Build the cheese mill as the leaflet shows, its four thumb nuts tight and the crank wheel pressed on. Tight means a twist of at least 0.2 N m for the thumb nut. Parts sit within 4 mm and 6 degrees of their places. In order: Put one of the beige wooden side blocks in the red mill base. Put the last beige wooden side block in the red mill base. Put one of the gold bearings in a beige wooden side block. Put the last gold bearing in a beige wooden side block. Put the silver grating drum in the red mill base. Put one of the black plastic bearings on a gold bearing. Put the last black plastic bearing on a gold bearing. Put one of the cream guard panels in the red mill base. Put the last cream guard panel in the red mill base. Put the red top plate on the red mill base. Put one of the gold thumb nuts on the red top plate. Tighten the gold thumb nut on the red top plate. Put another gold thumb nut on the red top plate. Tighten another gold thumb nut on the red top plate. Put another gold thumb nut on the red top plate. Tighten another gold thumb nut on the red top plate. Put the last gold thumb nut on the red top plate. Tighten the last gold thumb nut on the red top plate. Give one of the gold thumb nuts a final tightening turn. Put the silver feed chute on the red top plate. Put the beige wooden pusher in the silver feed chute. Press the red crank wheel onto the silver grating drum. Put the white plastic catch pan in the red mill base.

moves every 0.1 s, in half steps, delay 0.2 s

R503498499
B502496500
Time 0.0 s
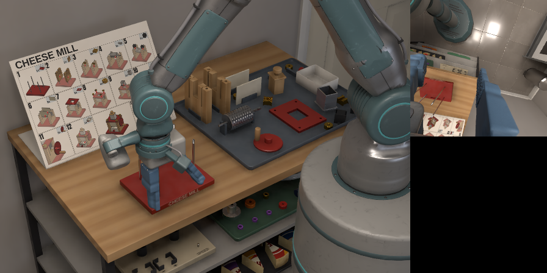C536 R480730508500600500417500444090e541594519

B507486500
B513472500
B519459500
B523450500
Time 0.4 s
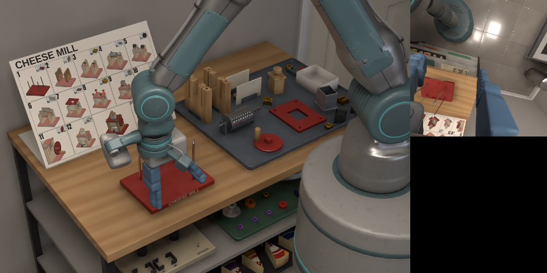C536 R482731513501600500417501444090e545594524

B524446500
B524447500
B522453500
B517463500
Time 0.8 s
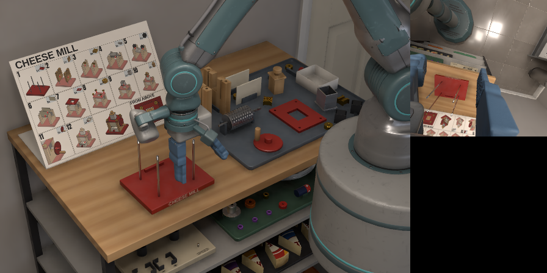C536 R495730534500600500417500444090e557594544

B511475500
hold
hold
hold
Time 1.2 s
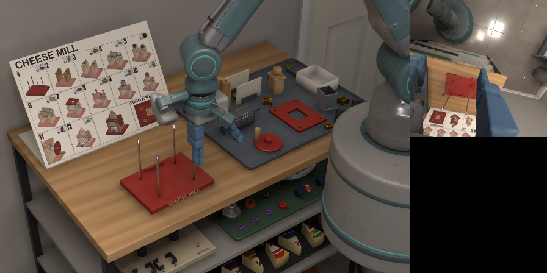C536 R502730544500600500417500444090e563594555

hold
hold
hold
hold
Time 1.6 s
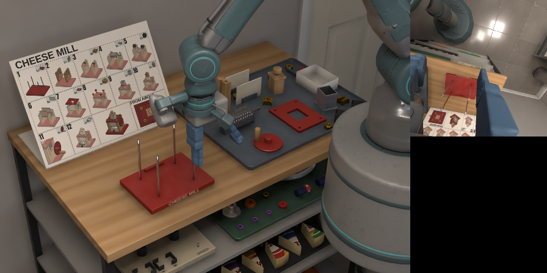C536 R501731543500600500417500444090e563594555

hold
R503496517500500500460
R504492537500500500460
R503490560500500500460
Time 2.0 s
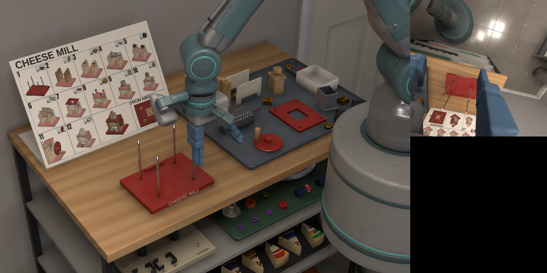C536 R501730544500600500417500444090e563594555

R504490573
R503490582502500501479
R502488583
R503488584
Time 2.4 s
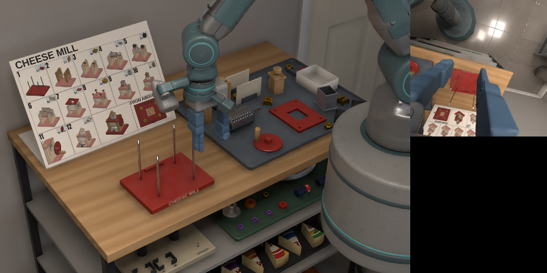C536 R501729559500600500417500444041e564593562

R505488583
R506488581
R505488578
R504490565
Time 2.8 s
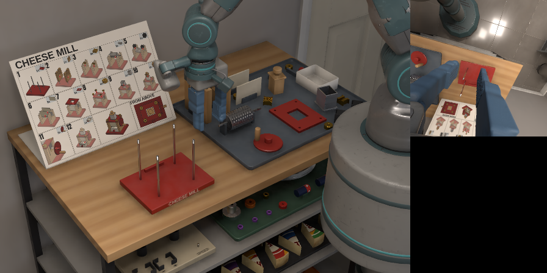C536 R501727576500600500417500444041e566592569

R504492548
R503494524
R504496508
hold
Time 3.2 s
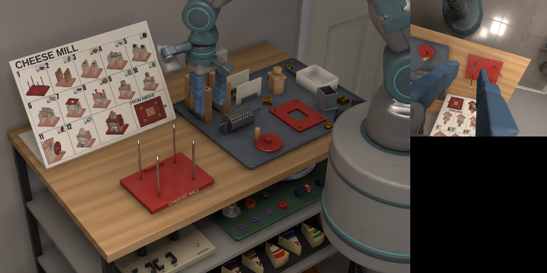C536 R501726587500600500417500444041e566592574

hold
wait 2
R506496499
hold
R506496499
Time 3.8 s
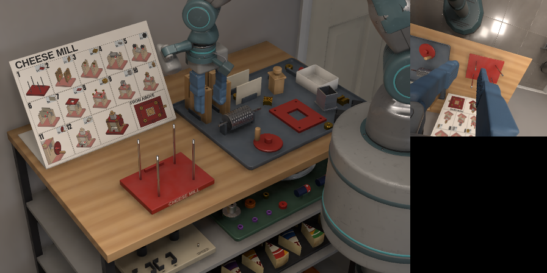C536 R502726587500600500417500444041e566592574

hold
hold
E493504
E472518
E445537
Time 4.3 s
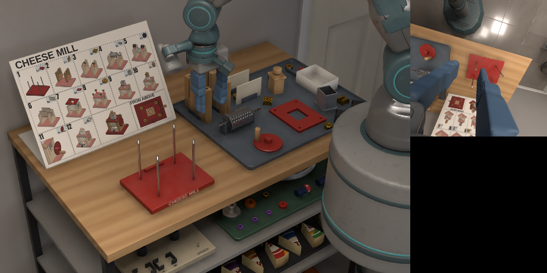C536 R502725587500600500417500444041e567592574

E425550
E426549
E448534
hold
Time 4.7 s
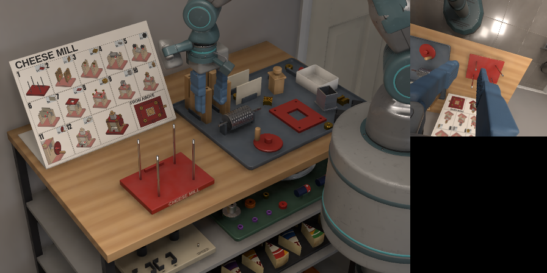C536 R502725587500600500417500444041e567592574

hold
hold
hold
hold
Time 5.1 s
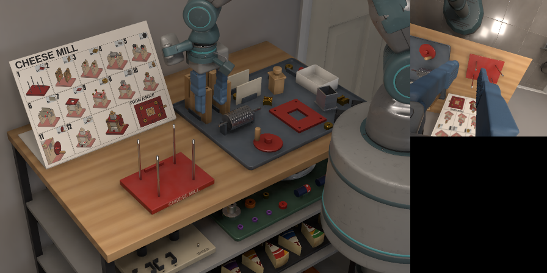C536 R502725587500600500417500444041e567592574

hold
E502499
E518491
E547476
E582458
E609444
E621438
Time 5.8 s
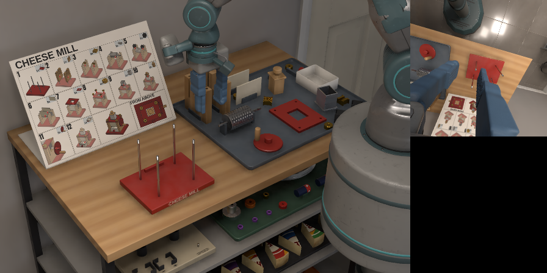C536 R502725587500600500417500444041e567592574

E614442
E589455
E554473
hold
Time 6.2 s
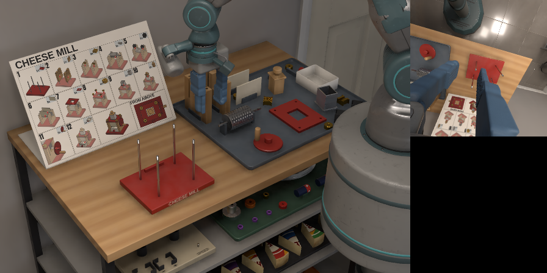C536 R502725587500600500417500444041e567592574

hold
hold
hold
hold
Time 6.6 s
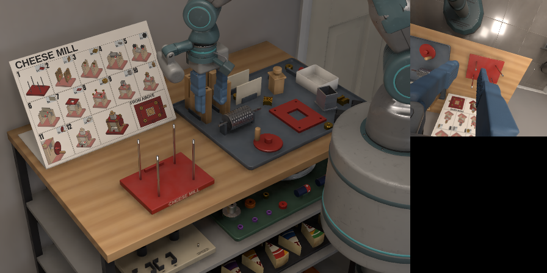C536 R502725587500600500417500444041e567592574

hold
R506498516
R509500537
R513502562
R518502580
R521504587
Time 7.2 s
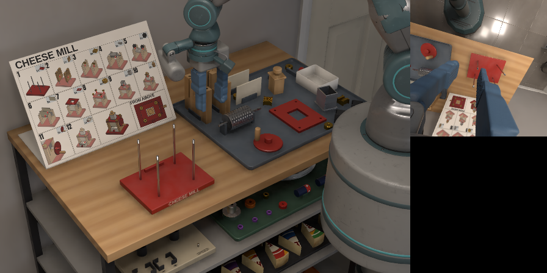C536 R503726592500600500417500444041e567592577

R521506587500500500500
R521508587
R519510590
R518508592
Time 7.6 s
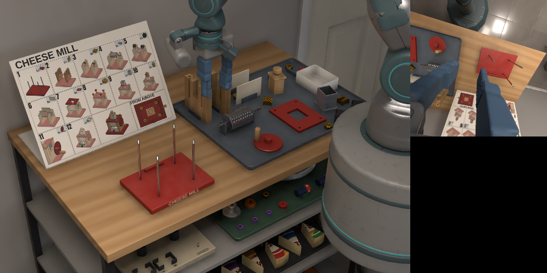C536 R506727610500600499417499444041e567594586

R518506592
R520506588
R521506584
R518504570
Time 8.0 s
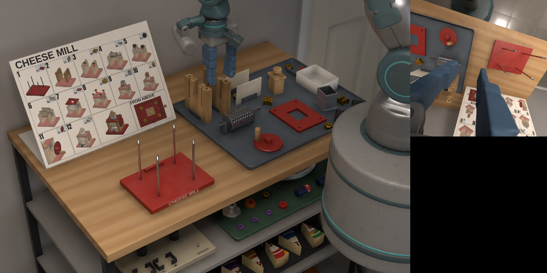C536 R510729629500600499417499444041e566597595

R514502551
R509500526
hold
R503498499
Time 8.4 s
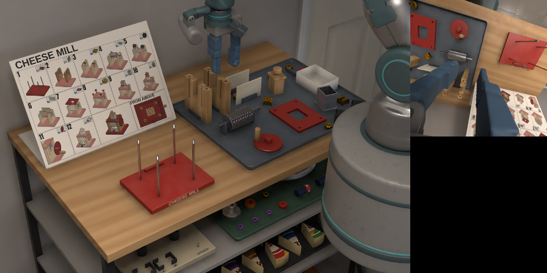C536 R512731642500600499417500444041e567600601

hold
R502500501500500500492
R497506512
R489516527
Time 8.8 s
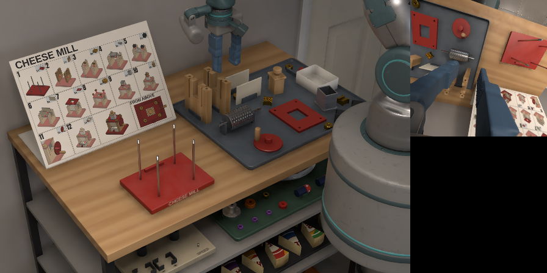C536 R513731643500600500417500444041e566600601

R479528546500498500500
R472538559
R471542563500498500500
R474540562502496501500
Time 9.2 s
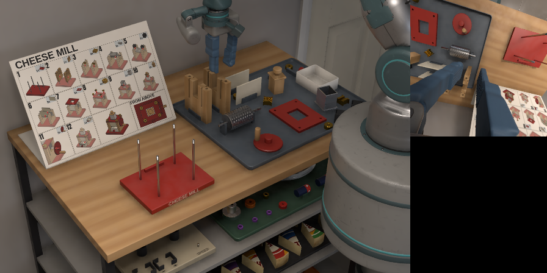C536 R509736650500600499418500443033e561607608

R472540561
R471542561502498501500
R470548555502498501500
R470552548
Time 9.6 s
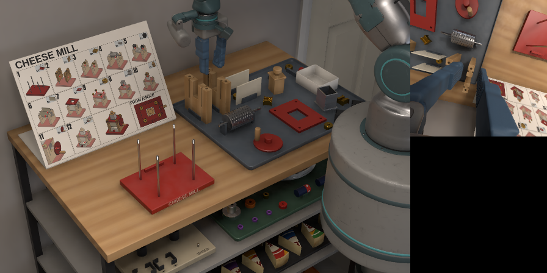C536 R503745663501600499419500442033e555618617

R477544535
R485532527
R495514514
R500504503
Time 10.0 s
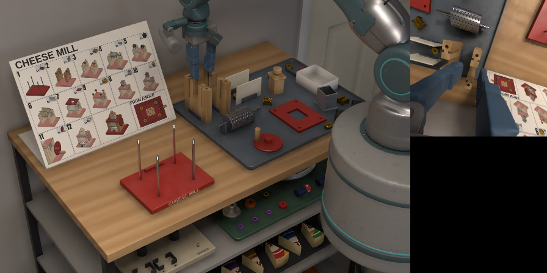C536 R497755672501600499419500441033e550630623

hold
hold
R501504498
R501512498
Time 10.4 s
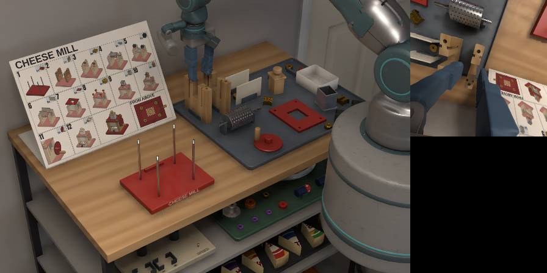C536 R496757673500600500419500441033e550630624

R501520498
R501526498
R503530500
R503530500
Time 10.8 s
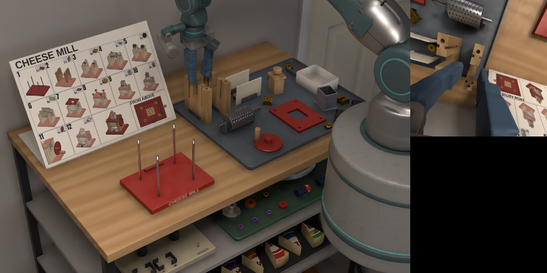C536 R496760673500600500419500441033e548633625

R504530498
R504530498
R503532500
R503532500
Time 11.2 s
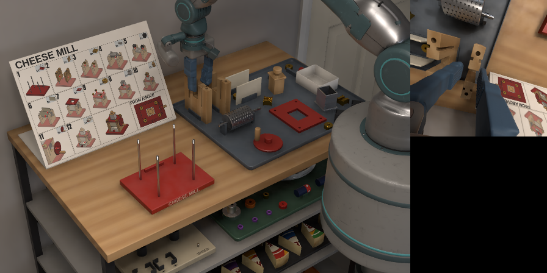C536 R496767673500600500419500441033e547637626

R502530501
R503528500
R506524499
R506516499
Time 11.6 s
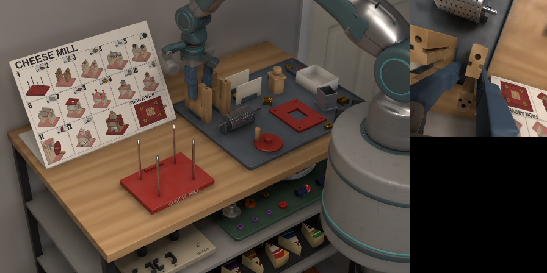C536 R496774673500600500419500441033e545642628

hold
R503500500
hold
hold
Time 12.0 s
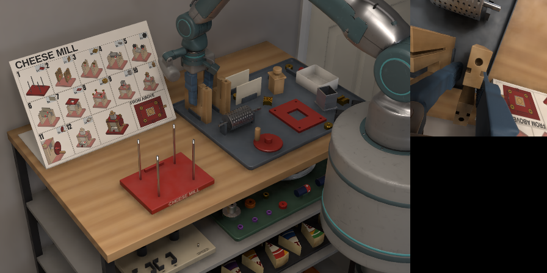C536 R496778673500600500419500441033e545644628

R504496501500498500500
R504498501500498500487
R504498501
hold
R503496500
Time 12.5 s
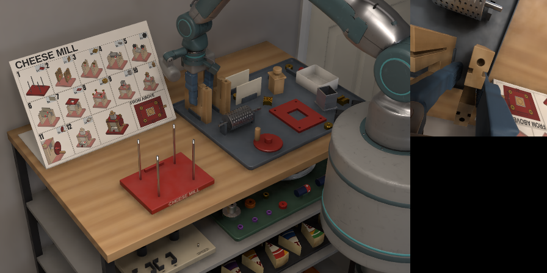C536 R497778674500600500420500440019e545644628

R503496500500498500490
R503496500500498500490
R501496498502500501490
hold
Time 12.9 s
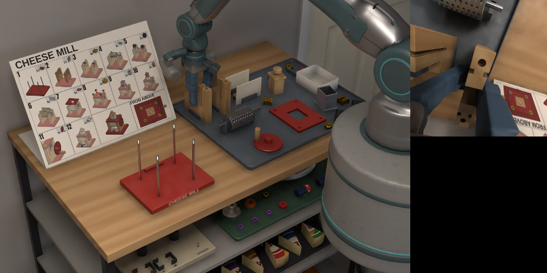C536 R497778674501600500420500440019e545644628

hold
hold
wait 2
R503482500
R502464497
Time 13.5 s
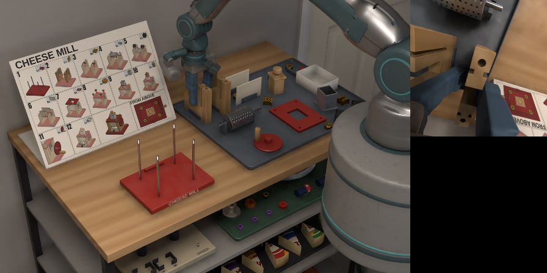C536 R497778674500600501420501440019e545644628

R506442495
R513432490
R516426485
R516428479
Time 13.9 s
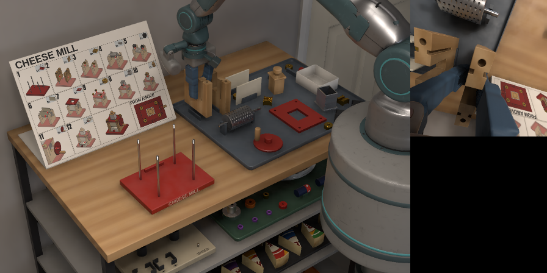C536 R497768673500600501420500440019e548636626

R512432471498500499500
R509438462
R503446452
R499452444
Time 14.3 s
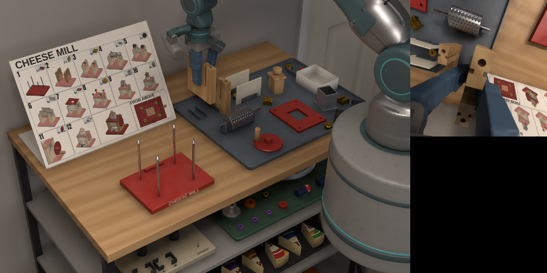C536 R500754667500600501420500440019e552624620

R497454440498498499500
R496452442
R497452442
R496452439
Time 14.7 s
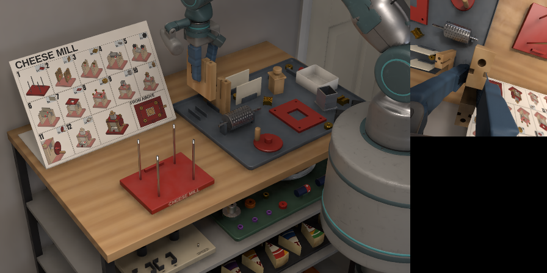C536 R499745656500600500421500439019e554615612

R498454438
R496456436497498500500
R486472436
R475490435
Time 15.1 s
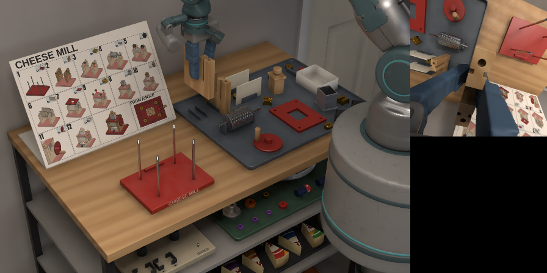C536 R497736643500600500421500439019e556608603

R469500435
R468498434
R469496433
R469496433
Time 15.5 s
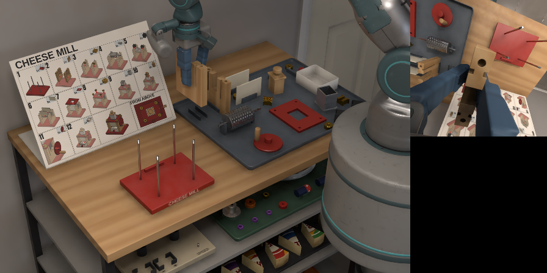C536 R491735629501600499421500439019e553607596

R468496434
R469496435
R469496435
R471496437
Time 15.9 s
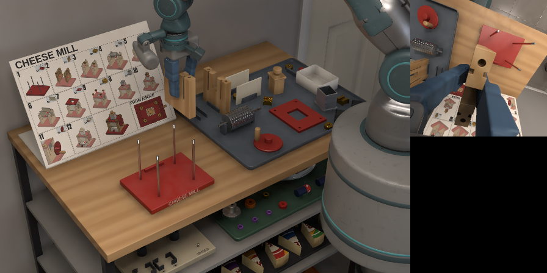C536 R484735616501600500421500439019e550607589

R470494438
R470496438
R468496437
R468498434
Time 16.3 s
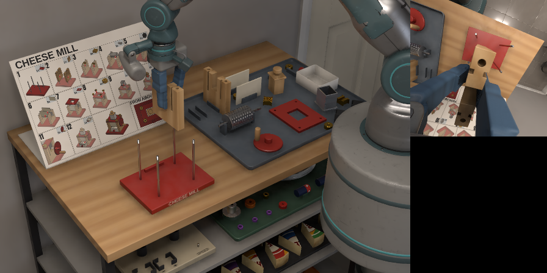C536 R477735602501600499421500439019e546608583

R468502434
R470506438
R477508452
R483508466
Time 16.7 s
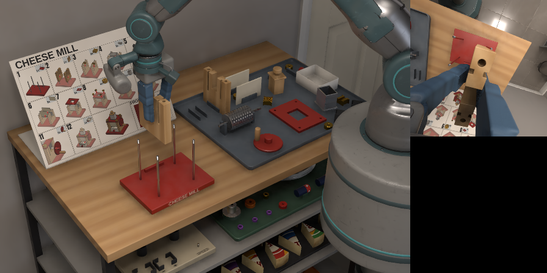C536 R469736589501600500421500439019e542611577

R494504482
hold
R503496500
hold
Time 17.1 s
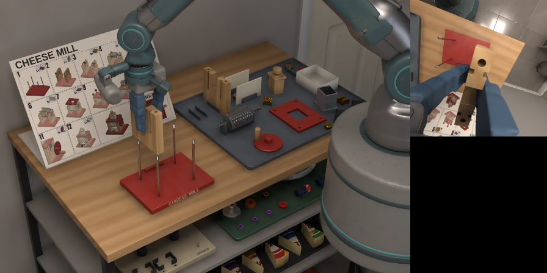C536 R467738585500600499421500439019e540613575

R503498500
R502502501502500501500
R500504503
R500506503
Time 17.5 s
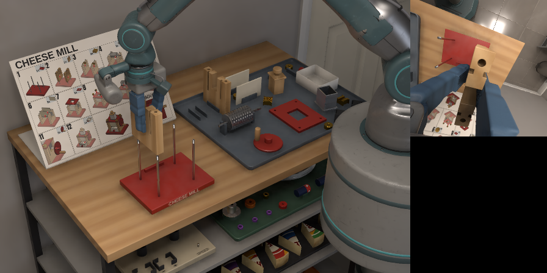C536 R467738585500600499421500439019e540613575

R502504501
hold
hold
R503496500
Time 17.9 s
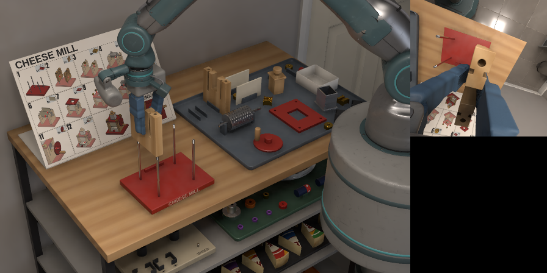C536 R466740585500600500421500439019e539614575

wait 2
R504500498
R504502498
R504502498
hold
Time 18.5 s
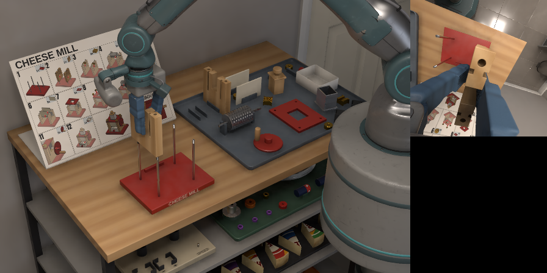C536 R466741585500600500421500439019e539614575

hold
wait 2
R504500498
R504504498
R503506500
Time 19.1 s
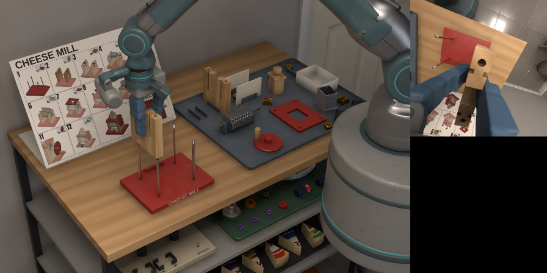C536 R466741585500600500421500439019e539614575

R503506500
R504506501
R506506499
R506506499
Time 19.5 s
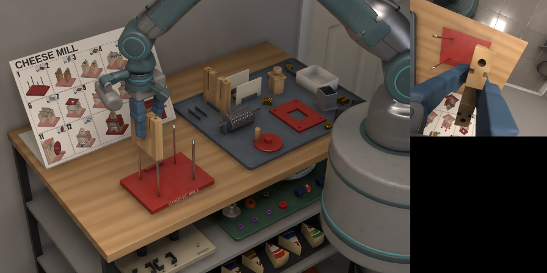C536 R466743585500600500421500439019e538615575

R504508498
R503508500
R503504500
hold
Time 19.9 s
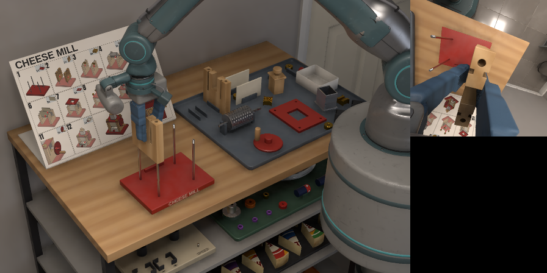C536 R467746585500600500421500439019e537617575

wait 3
R503498500
R503504500
R502508501
R502508501
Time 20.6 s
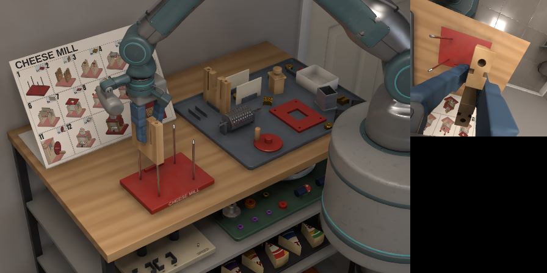C536 R467746585500600500421500439019e536617575

R502508501
R503508500
R503508500
R503508500
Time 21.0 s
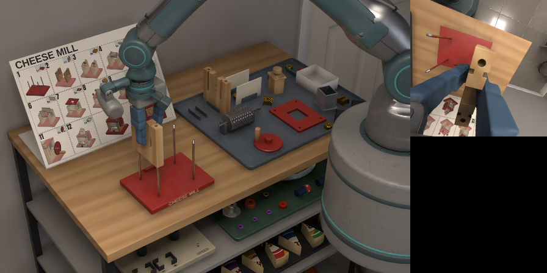C536 R466749585500600500421500439019e535619575

R503508500
R503508500
R503508500503500500500
R503508500
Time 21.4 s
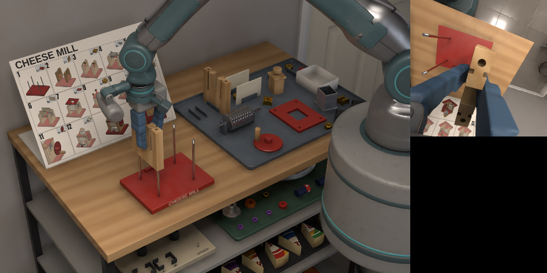C536 R466751585500600500421500439019e534620576

R501508498
R503510500
R503510500
R502508501
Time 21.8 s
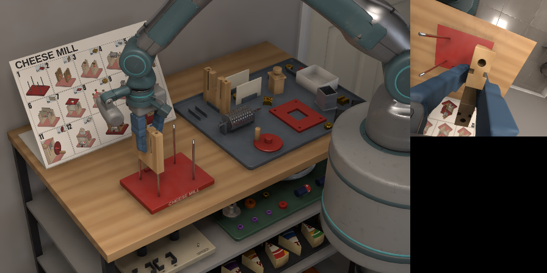C536 R466754585500600501421501439019e533622575

R502506501
R503508500
R503508500
R503508500
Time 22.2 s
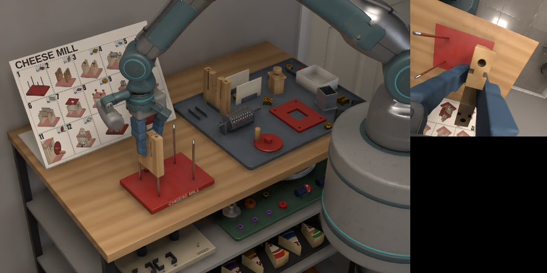C536 R466756585500600501421501439019e532623575

R503508500
R503508500
R503508500
R503508500
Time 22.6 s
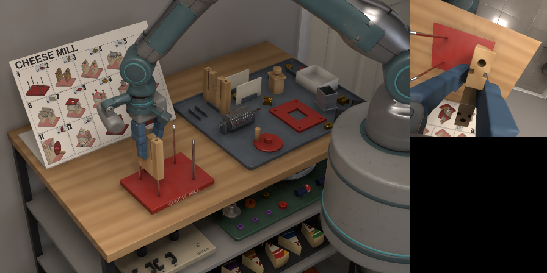C536 R466759585500600501421501439019e531625576

R503508500
R503508500
R503508500
R503508500
